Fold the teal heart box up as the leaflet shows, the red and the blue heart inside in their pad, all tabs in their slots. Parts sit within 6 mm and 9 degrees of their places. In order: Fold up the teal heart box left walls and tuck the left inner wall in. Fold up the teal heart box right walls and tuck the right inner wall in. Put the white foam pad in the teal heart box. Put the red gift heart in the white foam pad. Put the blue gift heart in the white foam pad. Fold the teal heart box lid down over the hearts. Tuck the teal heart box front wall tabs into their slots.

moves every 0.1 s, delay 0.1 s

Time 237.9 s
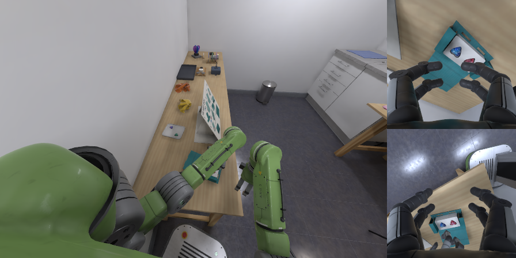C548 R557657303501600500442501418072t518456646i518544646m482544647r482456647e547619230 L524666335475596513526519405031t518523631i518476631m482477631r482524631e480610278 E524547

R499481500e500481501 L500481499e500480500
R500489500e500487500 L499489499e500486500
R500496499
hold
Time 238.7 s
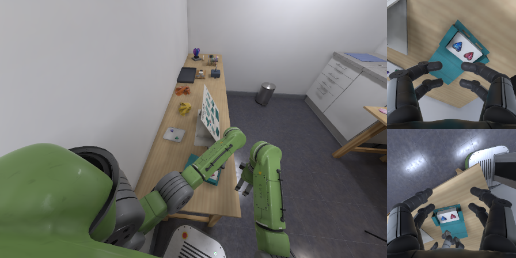C548 R557658303501600500442501418072t518456646i518544646m482544647r482456647e547619230 L524666335475596513526519405031t518523631i518476631m482477631r482524631e480610278 E524547

B499491513
B498482527
B498473540
B498465552
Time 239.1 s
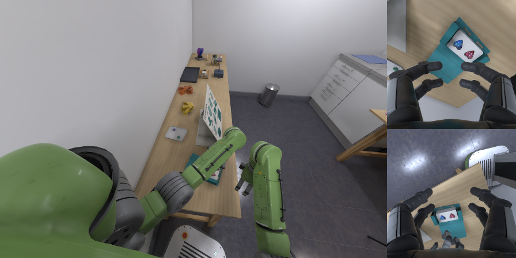C548 R558658302502600500442501418072t518456646i518544646m482544647r482456647e549619229 L525666334476596512526519405031t518523631i518476631m482477631r482524631e482610277 E524547

B498458561
B497454568
B498452572
B498451573
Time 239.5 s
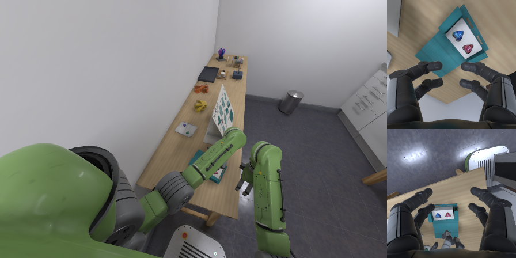C548 R557658303501600500442501418072t518456646i518544646m482544647r482456647e548620231 L524666335475596513526519405031t518523631i518476631m482477631r482524631e481610278 E524547

B498452571
B498456567
B498461559
B498467549
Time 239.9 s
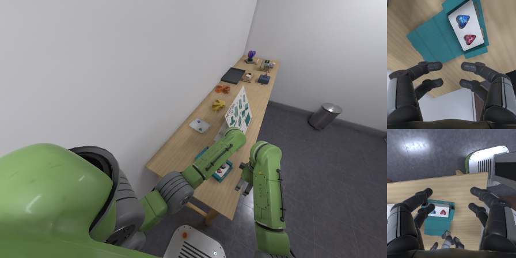C548 R557658303501600500442501418072t518456646i518544646m482544647r482456647e547620231 L524666335475596513526519405031t518523631i518476631m482477631r482524631e480610279 E524547

B498475537
B499485523
B499493510
B499493508
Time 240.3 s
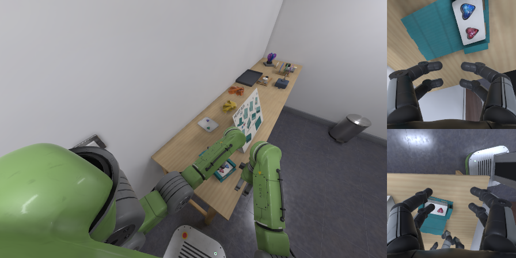C548 R557658303501600500442501418072t518456646i518544646m482544647r482456647e546620231 L523666335475596513526519405031t518523631i518476631m482477631r482524631e479610279 E524547

B497484516
B496472528
B495461539
B494452548
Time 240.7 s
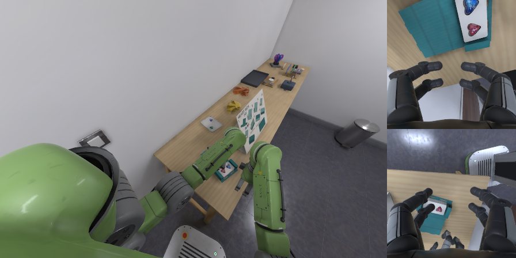C548 R558658302502600500442501418072t518456646i518544646m482544647r482456647e550619228 L525666334476596512526518405031t518523631i518476631m482477631r482524631e483610276 E524547

B493446554
B493443557
B494443558
B495447555
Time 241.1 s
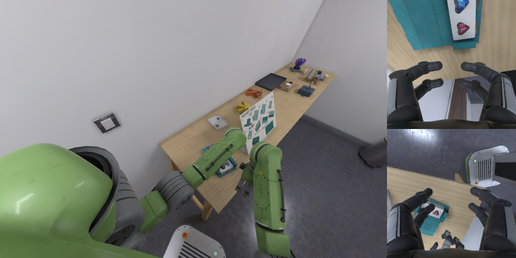C548 R557658303501600500442501418072t518456646i518544646m482544647r482456647e547620231 L524666335475596513526519405031t518523631i518476631m482477631r482524631e480610279 E524547

B495451550
B495459542
B495468533
B497479521
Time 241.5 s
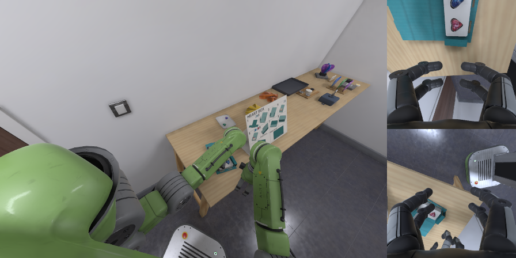C548 R557658303501600500442501418072t518456646i518544646m482544647r482456647e546620231 L524666335475596513526519405031t518523631i518476631m482477631r482524631e480610279 E524547

B499491510
B501495506
B503491512
B505483523
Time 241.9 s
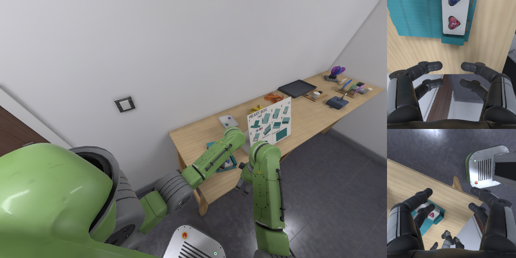C548 R557658303501600500442501418072t518456646i518544646m482544647r482456647e547620231 L524666335475596513526519405031t518523631i518476631m482477631r482524631e480610279 E524547

B508475533
B511467542
B513460551
B515455559
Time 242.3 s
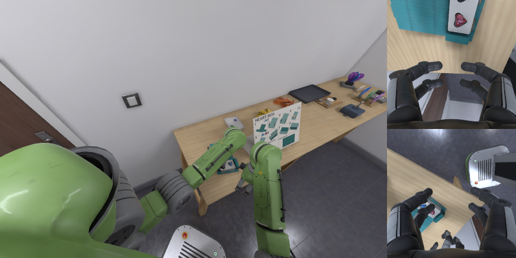C548 R558658303501600500442501418072t518456646i518544646m482544647r482456647e549620230 L525666335475596513526519405031t518523631i518476631m482477631r482524631e482610278 E524547

B517451565
B519448570
B521445575
L500500500 B522442578
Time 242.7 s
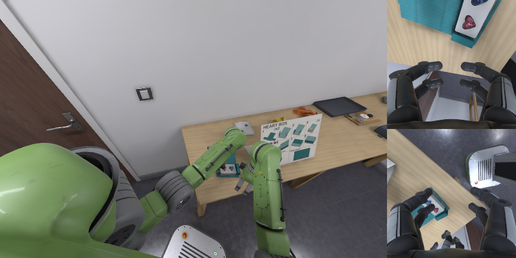C548 R557658303501600500442501418072t518456646i518544646m482544647r482456647e548620231 L524666335475596513526519405031t518523631i518476631m482477631r482524631e481610279 E524547

B522441579
B522441579
B522442578
B521444576
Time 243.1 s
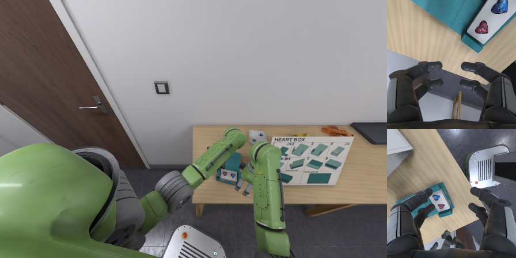C548 R557658303501600500442501418072t518456646i518544646m482544647r482456647e547620231 L524666335475596513526519405031t518523631i518476631m482477631r482524631e480610279 E524547

B519447572
B518450566
B516454560
B514460554
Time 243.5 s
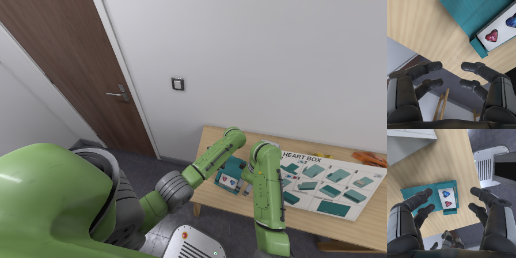C548 R557658303501600500442501418072t518456646i518544646m482544647r482456647e547619231 L524666335475596513526519405031t518523631i518476631m482477631r482524631e480610279 E524547

B511467545
B509473536
B506480527
B504487516
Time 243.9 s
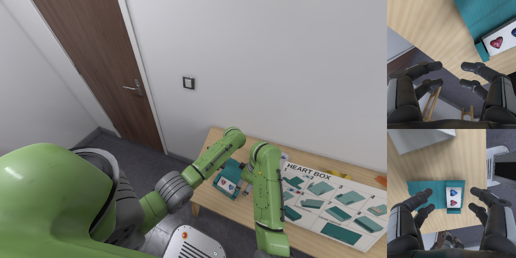C548 R557658303501600500442501418072t518456646i518544646m482544647r482456647e546619231 L523666335475596513526519405031t518523631i518476631m482477631r482524631e479610278 E524547

B502495506
hold
hold
hold
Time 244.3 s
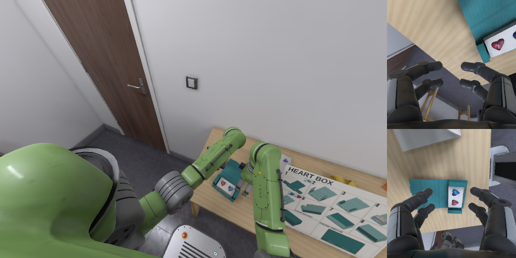C548 R557658303501600500442501418072t518456646i518544646m482544647r482456647e546619230 L524666335475596513526519405031t518523631i518476631m482477631r482524631e479610278 E524547

hold
hold
hold
Lt500506506i500494506m500494506r500506506
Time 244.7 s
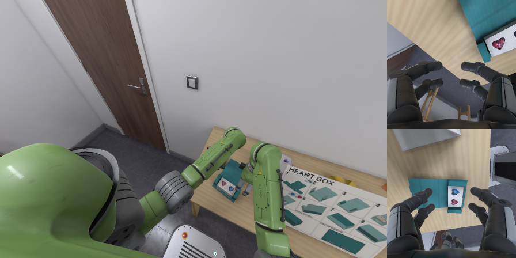C548 R557658303501600500442501418072t518456646i518544646m482544647r482456647e547619230 L524666335475596513526519405031t518523631i518476631m482477631r482524631e481610278 E524547

Lt500521515i500479515m500479515r500521515
Lt500535516i500461516m500461516r500539516
Lt500541509i500458509m500458509r500542509
hold
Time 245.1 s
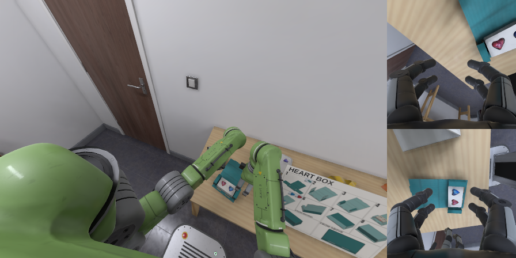C548 R557658303501600500442501418072t518456646i518544646m482544647r482456647e547619230 L524666335475596513526519405073t519544645i518455645m482456645r482545645e481610278 E524547

Lt500515498i500486498m500486498r500514498
Li500496499m500495499r500504499
hold
L498499499500502500500t500495500i500503500m500503500r500497500
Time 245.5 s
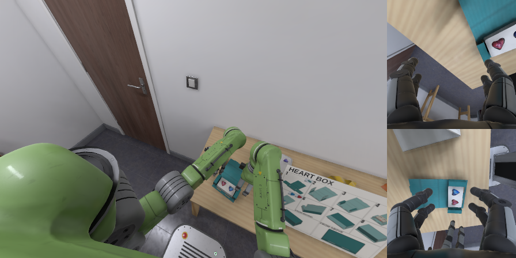C548 R557658303501600500442501418072t518456646i518544646m482544647r482456647e547619230 L524666335475596513526519405126t519573647i518427647m482427647r482573646e480610278 E524547

L489500496501512502500t500489500i500509500m500510500r500491500
R500500501t500503500i500497500m500497500r500503500 L480500491503522504500t500487500i500512500m500512500r500488500
R503501508499501501500t500509500i500491500m500492500r500508500 L476501487504530506500t500490500i500511500m500511500r500488500
R507502517498501501500t500512500i500488500m500488500r500512500 L476501485504534507500t500494500i500511500m500511500r500488500
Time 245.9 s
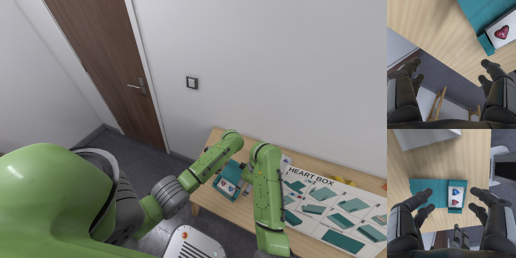C548 R557658303501600500442501418072t518457646i518544646m482544647r482456647e547619230 L519666333475595519508522403112t519563647i518435647m482435647r482565647e475613273 E524547

R510504525498501502500t500512500i500488500m500488500r500512500e507492529 L482502483504535507500t500496500i500511500m500512500r500488500
R512504529498502502500t500512500i500488500m500488500r500512500 L489503481504535507500t500496500i500511500m500512500r500488500
R513504529497502502500t500504500i500496500m500496500r500504500 L495504479504535508500t500495500i500511500m500512500r500488500
R512504528498502502500t500508498i500487497m500487497r500513497 L498504477504534508500t500493500i500511500m500512500r500488500
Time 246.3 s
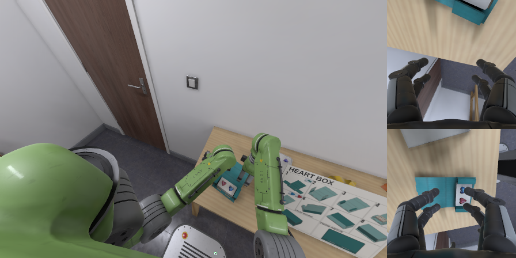C548 R562659313498600496440495420043t518471646i518531647m482531647r482469647e551616243 L512667327481591537456526414091t519555647i518448647m482449647r482550647e462619261 E524547

R512504528498502502500t500501500i500498500m500498500r500502500 L500504475504535507500t500492500i500511500m500512500r500489500
R512505528498502502500t500503500i500496500m500496500r500504500 L502504475504535507500t500491500i500505500m500505500r500495500
R512505528498502502500t500510498i500486496m500485496r500515496 L505504475504535507500t500491500i500505500m500504500r500496500
R511506529498502502500t500500501i500499501m500499501r500501501 L507505476504535507500t500491500i500504500m500502500
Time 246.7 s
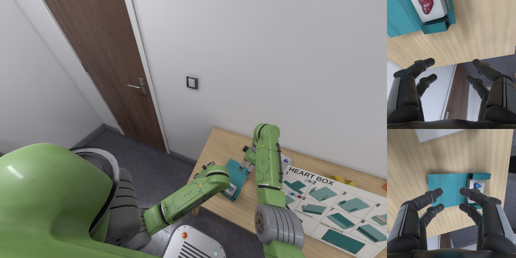C548 R567662326494599490439489422032t518476646i518524646m482524646r482476646e555613258 L511668318495587550416524451070t519546647i518460647m482462647r482538647e448622253 E524547

R511510528498502502500t500506499i500491498m500491498r500509498 L511506476504535506500t500499500i500506499m500506499r500494499
R509515525499501502500t500495501i500507502m500507502r500493502 L515506477504535506500t500488498i500522495m500521495r500479495
R504522519499501502500t500497501 L519507477504535507500t500497500i500501500m500499500r500501500
R499527512499501502500i500506502 L522508476503535507500i500495501m500495501r500506501
